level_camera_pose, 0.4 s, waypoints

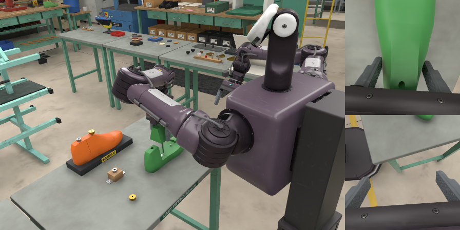R 229 662 1266, -38 87 -32, -64 0 77, 110. L -82 685 1064, 0 100 0, 80 0 -60, 67. Base. Camera 820, -2 48 88, 100 5 0
R557666567462587468436500577110 L480671516500600500580500440067 B500500500

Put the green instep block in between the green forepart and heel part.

R557666566 L480673516500600500579500439050
